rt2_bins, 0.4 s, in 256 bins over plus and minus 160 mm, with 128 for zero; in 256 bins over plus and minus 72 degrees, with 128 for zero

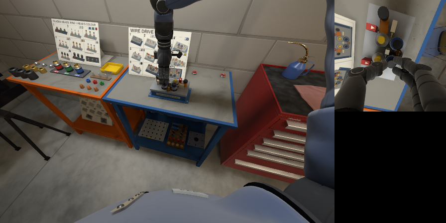R 709 -36 117, 0 1 -100, -99 14 0, 11, tips 0 -17 177, 15 17 178, -15 16 178. Base. Camera 132 -9 535, 63 -4 -77, -7 -100 0

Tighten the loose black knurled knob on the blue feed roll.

0 127 127 127 128 128 54 242 128 129 128 128 127 128 128 128 128 128 128 128
